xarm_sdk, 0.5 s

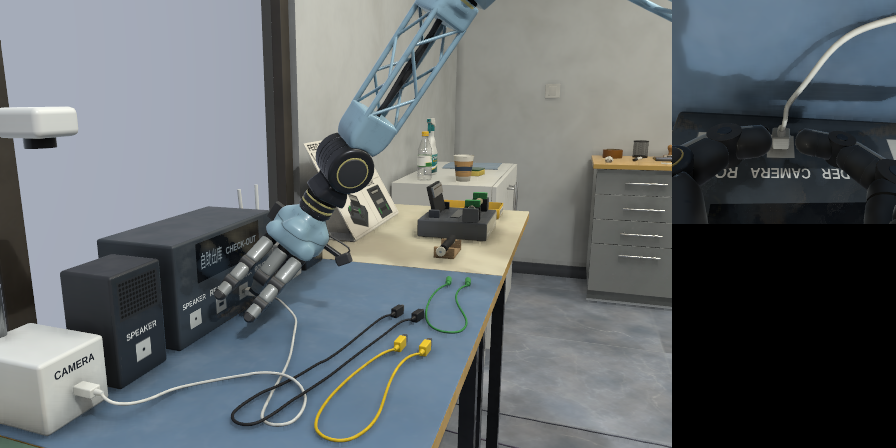R 844 -307 46, 55 -7 -84, 19 98 5, 19, tips 0 -22 158, 30 125 156, 0 20 160, -30 125 157. Camera 603 678 382, 11 -97 -21, -99 -11 -1
arm.set_servo_cartesian([843.8, -306.8, 46.4, 176.9, 33.2, 167.5])
arm.set_gripper_position(105)
arm.move_thumb(0.0, -22.5, 157.6)
arm.move_index(30.3, 125.3, 156.4)
arm.move_middle(0.0, 19.7, 159.8)
arm.move_ring(-30.3, 124.9, 156.8)

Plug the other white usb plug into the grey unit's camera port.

arm.set_servo_cartesian([840.2, -303.5, 43.6, 176.7, 33.3, 164.4])
arm.set_gripper_position(106)
arm.move_thumb(0.0, -22.5, 157.7)
arm.move_index(30.3, 125.2, 156.5)
arm.move_middle(0.0, 19.3, 159.7)
arm.move_ring(-30.3, 125.5, 156.2)
